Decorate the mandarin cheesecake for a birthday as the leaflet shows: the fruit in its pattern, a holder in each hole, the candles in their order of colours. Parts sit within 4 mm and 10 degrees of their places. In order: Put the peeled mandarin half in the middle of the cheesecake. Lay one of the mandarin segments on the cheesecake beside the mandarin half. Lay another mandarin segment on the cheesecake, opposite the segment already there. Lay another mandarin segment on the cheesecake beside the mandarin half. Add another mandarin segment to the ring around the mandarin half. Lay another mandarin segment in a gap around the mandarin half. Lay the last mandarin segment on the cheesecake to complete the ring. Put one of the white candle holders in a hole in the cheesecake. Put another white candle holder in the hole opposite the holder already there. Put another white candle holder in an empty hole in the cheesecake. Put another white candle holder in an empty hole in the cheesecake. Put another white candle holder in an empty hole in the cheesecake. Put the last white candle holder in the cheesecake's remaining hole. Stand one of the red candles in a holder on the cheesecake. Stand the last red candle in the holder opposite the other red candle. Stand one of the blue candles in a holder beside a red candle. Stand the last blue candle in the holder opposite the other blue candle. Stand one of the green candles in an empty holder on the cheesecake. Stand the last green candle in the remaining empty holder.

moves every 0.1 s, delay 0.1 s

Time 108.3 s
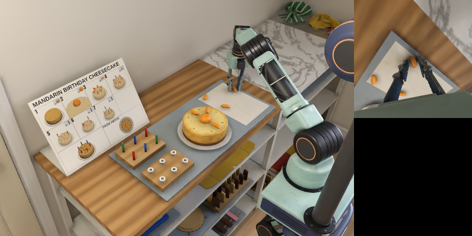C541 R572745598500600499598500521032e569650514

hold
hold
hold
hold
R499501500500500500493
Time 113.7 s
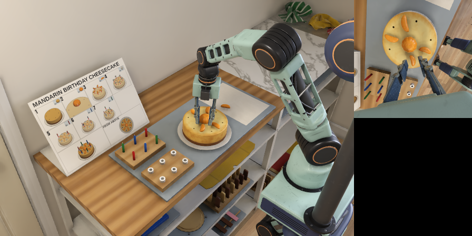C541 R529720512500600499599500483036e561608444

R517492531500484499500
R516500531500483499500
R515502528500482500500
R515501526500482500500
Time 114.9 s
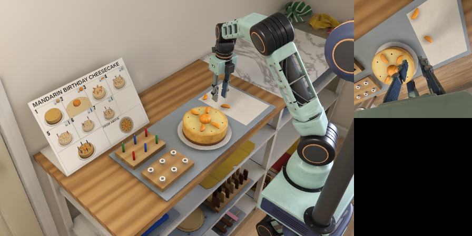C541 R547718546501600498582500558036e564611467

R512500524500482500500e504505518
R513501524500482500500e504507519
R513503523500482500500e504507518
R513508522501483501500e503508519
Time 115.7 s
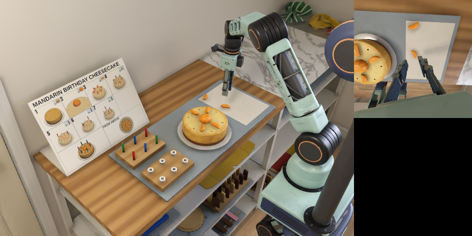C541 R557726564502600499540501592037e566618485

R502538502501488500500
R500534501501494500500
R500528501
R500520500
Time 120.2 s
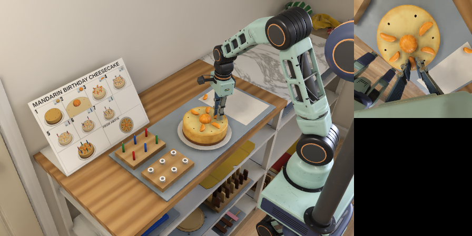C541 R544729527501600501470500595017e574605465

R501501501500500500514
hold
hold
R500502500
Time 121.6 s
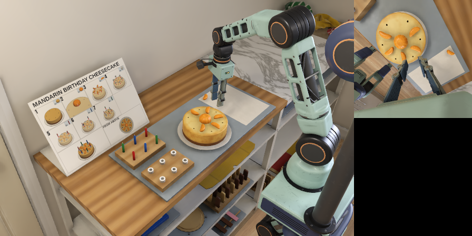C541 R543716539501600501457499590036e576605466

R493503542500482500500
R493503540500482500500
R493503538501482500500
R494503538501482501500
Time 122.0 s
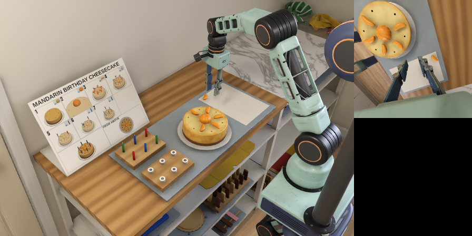C541 R540717557501600500435501576036e570613480

R495502538501483501500
R494504539501483500500
R493510538501482500500
R495523531500483501500e495530527
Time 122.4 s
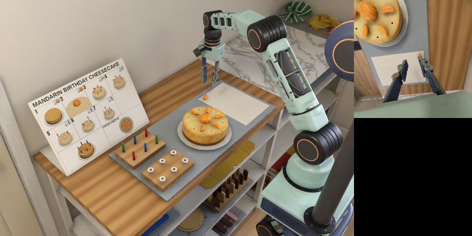C541 R537719574501600501417501556036e568624493

R498535524500484501500
R499541514501486500500
R501541505501490500500
R500535500501495501500
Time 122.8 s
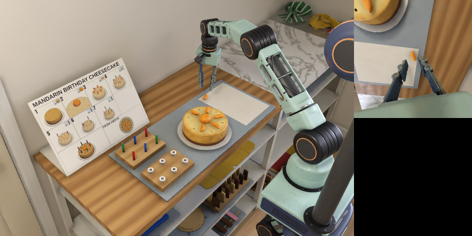C541 R536734583501600500406501535036e566637504

R501528499
R500519499
R500513499501500500500
R499507500
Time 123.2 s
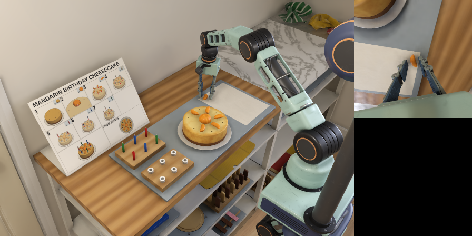C541 R536745582500600501406500533036e566641507

hold
hold
R500501500500500500490
R500501500500500500490
R500501500500500500490
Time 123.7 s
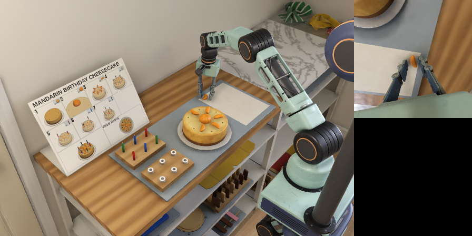C541 R536745582500600502405500533036e565641507

R500501500500500500482
hold
hold
hold
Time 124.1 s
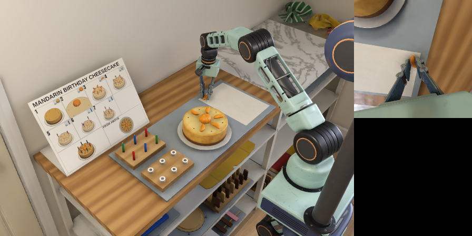C541 R536746582500600502405500532018e565641507

hold
R500500500500500500493
R500500500500500500504
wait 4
R500491500
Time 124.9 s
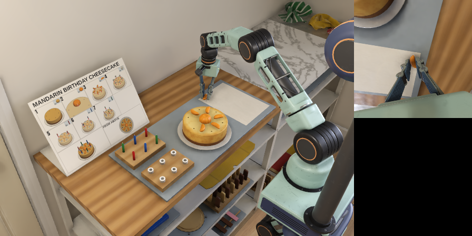C541 R536746582500600502405500532017e565641507

R500479500500501500500
R500463500500503500500
R500453500500506500500
R499451496499510500500e501484487
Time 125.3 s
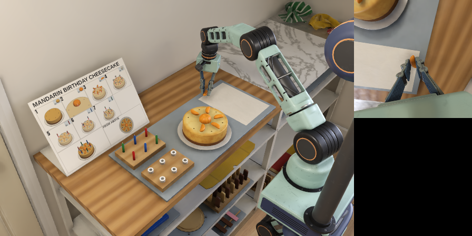C541 R536737582500600502406500534017e567637505

R497457489499513500500
R491471474499515499500
R488484459500517499500
R483494451500518500500
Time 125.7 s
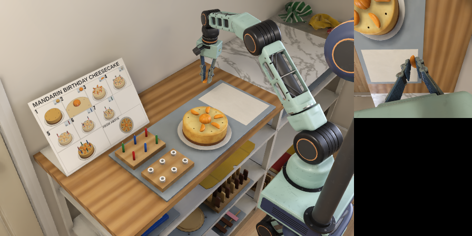C541 R535719577500600501414500551017e567629497

R483497452500518500500
R483500452499519500500
R484500452499519499500
R484499452499518499500
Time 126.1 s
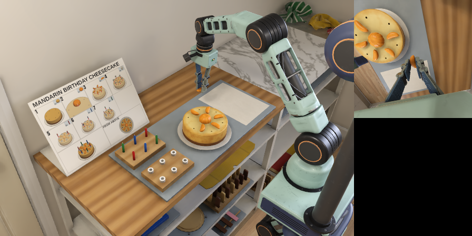C541 R527717556500600502431499573017e565617482

R484499451499518500500e497486468
R483499451499518500500
R484500452499516500500
R487507458499513500500
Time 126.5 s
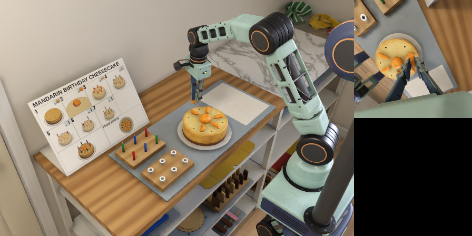C541 R520717535501600501454499589017e564611468

R490515464499511500500
R496522479499507500500
R500525492500503500500
R502521498500501500500
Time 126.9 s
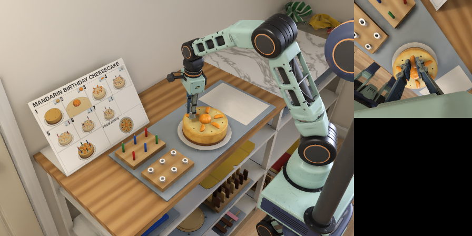C541 R516723520501600501469500595017e564609461

R502514499
R501507500
hold
hold
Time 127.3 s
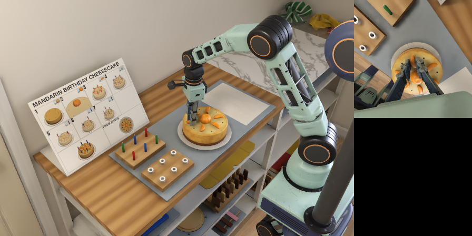C541 R517729519502600501470500595017e562610462

R500501500500500500515
R500501500500500500514
hold
hold
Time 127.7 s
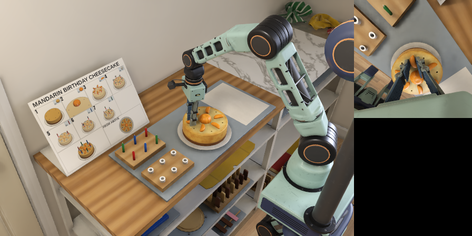C541 R517729519501600501470500595028e562610462

hold
hold
R499494500
R498485498500500500503
R493476489
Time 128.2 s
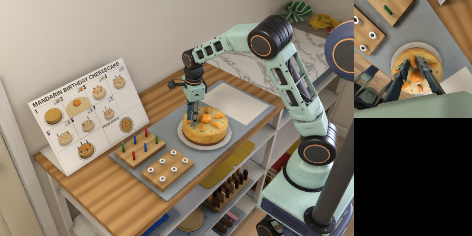C541 R517728519502600501470500595031e562610462

R488474477500499500500
R482485468
R480498463500499500500
R479505461500498500500e495500483
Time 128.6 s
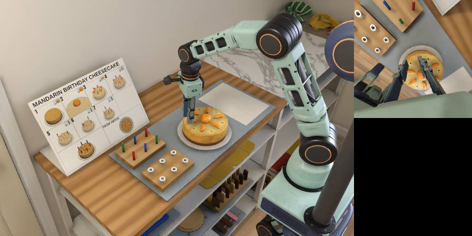C541 R512719511501600501469499595035e566607456

R480506461499498500500
R481510462499498499500
R482516466500498500500
R486525474
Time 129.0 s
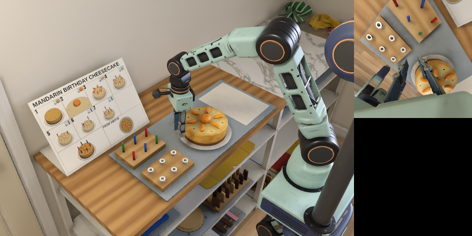C541 R503722494502600501467500594035e563607450

R492531484500499500500
R496531493499499500500
R498527497
R500519500
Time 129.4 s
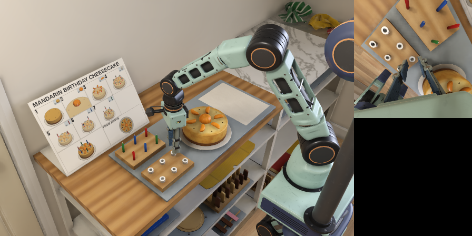C541 R498734486502600501465500594035e557611448

R501512500
R500505500
hold
hold
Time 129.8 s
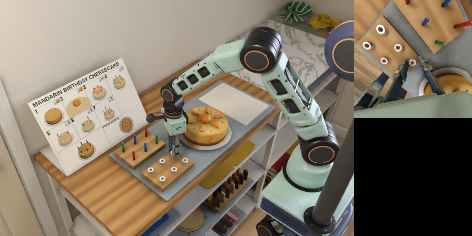C541 R499740486502600501465500594035e554613450

R499501499
R499501498500500500490
R499501498500500500490
R499501499500500500478
hold
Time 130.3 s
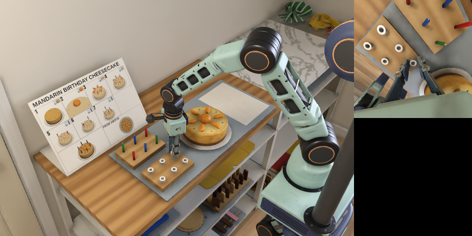C541 R498740485501600501465500594026e554613449

hold
hold
hold
hold
R500497500500500500490
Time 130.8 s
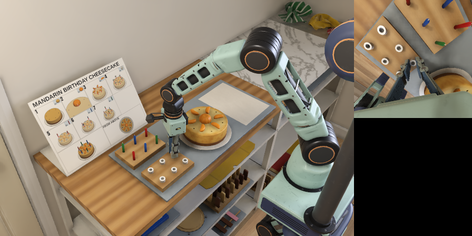C541 R498740485501600501465500594019e554613449

R500491500
R500482500
R500474500
R500466500e515490493
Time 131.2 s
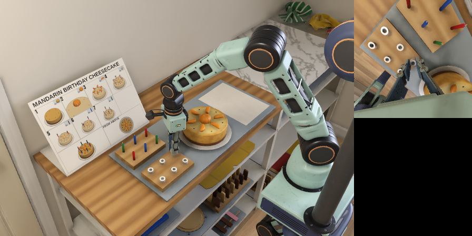C541 R498734485501600501465500594019e556611449

R501460503
R506461512
R512466524
R517480535
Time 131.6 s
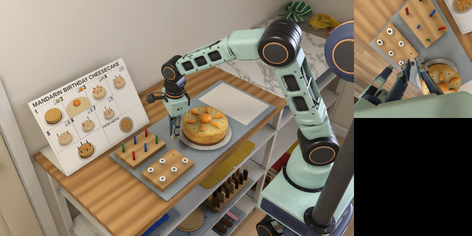C541 R500718489501600501465499594019e564606447

R519491541
R522497545
R523498546
R523499545
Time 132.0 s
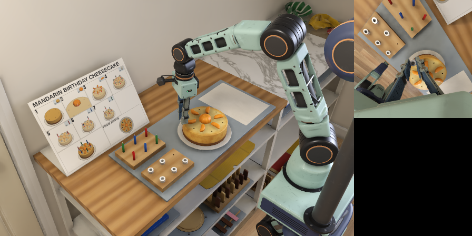C541 R509714507501600500465500594019e567605453

R523501544
R522500544e496506516
R521499544
R519502541
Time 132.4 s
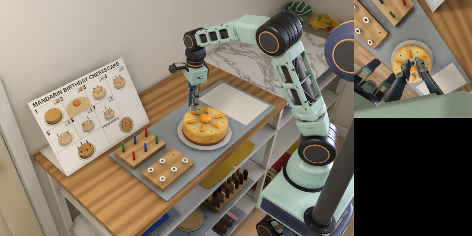C541 R519713526501600500465500594019e567607461

R517507535
R512514525
R508520514
R504519506
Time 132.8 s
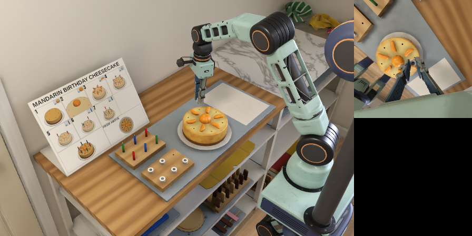C541 R525718539501600500465500594019e565611469

R501513502
R500507500
hold
hold
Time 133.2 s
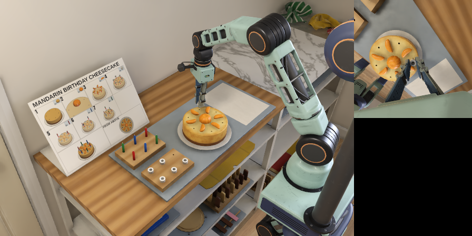C541 R526723540501600501465500594019e563613471

hold
R499501501
hold
R499502501
R499503500
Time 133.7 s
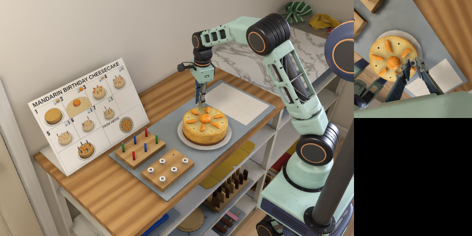C541 R526723540501600501465500594019e563613472

R500503500
R500503500
R500503501
R500503501
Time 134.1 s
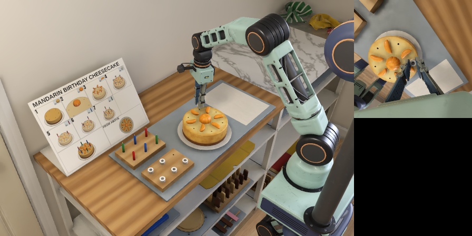C541 R525724541501600501465500594019e563614472

R500502500
hold
hold
hold
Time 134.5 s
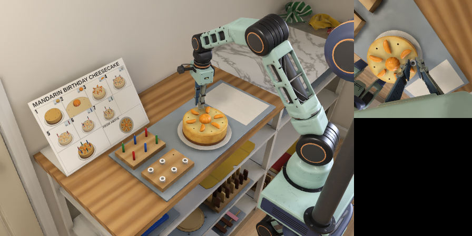C541 R525725541501600501465500594019e562614472

hold
R501501500
R501502500
R500503499
R499503499
R500503500
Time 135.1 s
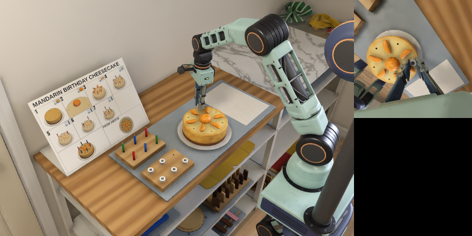C541 R526726541501600501465500594019e562614473

R500502500
hold
hold
hold
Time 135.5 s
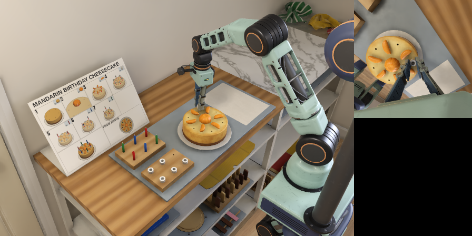C541 R525727540501600501465500594019e562614473

R501501500
R501502500
R501503500
R500503500
R500503501
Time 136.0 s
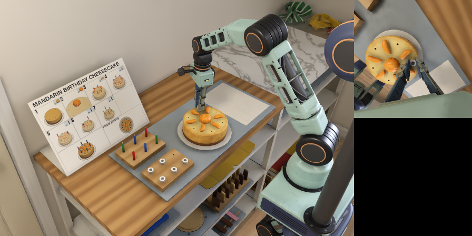C541 R526728540501600501465500594019e562614473

R500504501
R501504500
hold
R500502500
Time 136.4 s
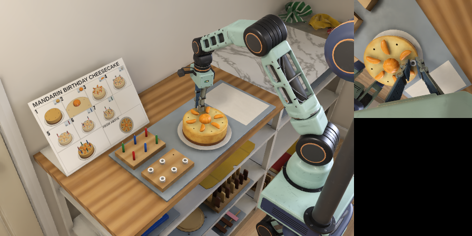C541 R526729541501600501465499594019e562615473

hold
hold
R501503500
R501504499
hold
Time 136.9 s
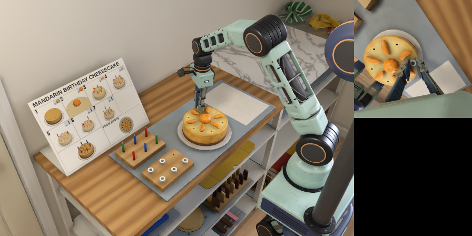C541 R526729541501600501465500594019e562615473

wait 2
R500503499
R500501499
R500500499
R500499499
R500498500
hold
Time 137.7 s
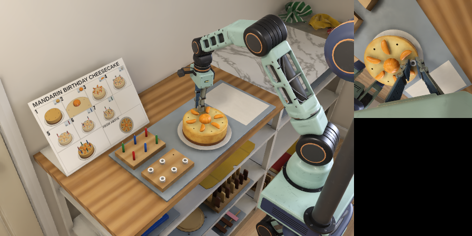C541 R526729540501600501465500594019e562615473

hold
hold
R500499500
R500497500
R500493500
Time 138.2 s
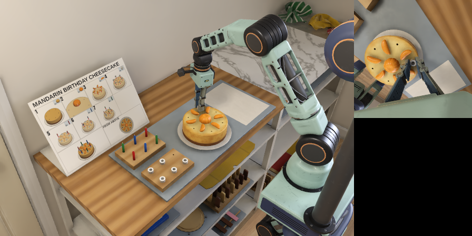C541 R526728540501600501465500594019e562615473

R500491500
R500491500
R500493499
hold
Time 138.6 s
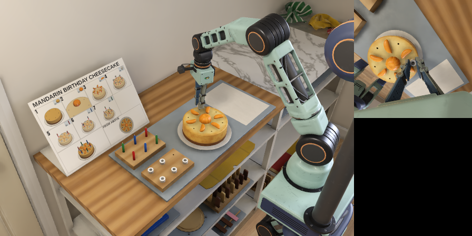C541 R526724540501600501465500594019e563614472

hold
R500503501
R499505501e495503500
R500506500
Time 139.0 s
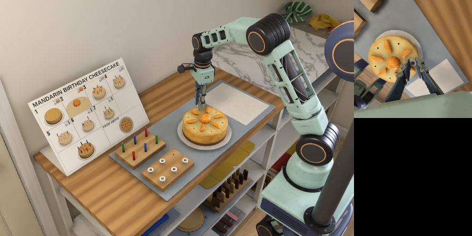C541 R526724540501600501465500594019e563613472

R500506500
R501506500
R501506500
R500505500
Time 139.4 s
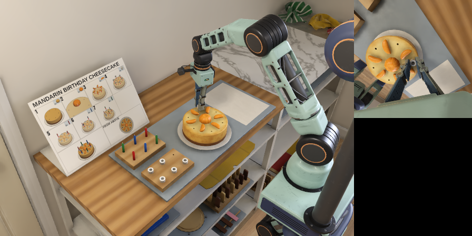C541 R526727540501600501465500594019e562614472

R500504500
hold
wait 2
R501501500
R501502500
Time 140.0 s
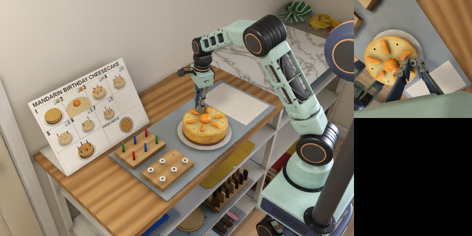C541 R526729540501600501465500594019e561615473

R500503500
R500503501
hold
hold
